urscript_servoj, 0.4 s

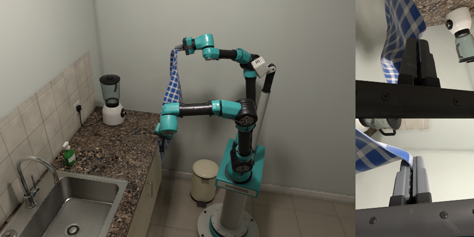R joints -51 12 82 -66 49 -35, 547 3 1571, 93 17 -32, 32 6 95, 2. L joints 19 -1 92 19 71 69, 454 463 1245, 39 -50 -78, 92 19 33, 2. Camera 13 1561 2135, 26 -80 -55, -94 -34 5
servoj([-0.8829, 0.2181, 1.4314, -1.1444, 0.8515, -0.6023]) # right
rq_move(250) # right
servoj([0.3307, -0.0137, 1.6052, 0.3399, 1.2473, 1.2082]) # left
rq_move(249) # left

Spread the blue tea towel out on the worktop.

servoj([-0.8074, 0.2370, 1.5063, -1.1783, 0.7604, -0.5472]) # right
rq_move(255) # right
servoj([0.3181, -0.0214, 1.4763, 0.1839, 1.1152, 1.2074]) # left
rq_move(255) # left
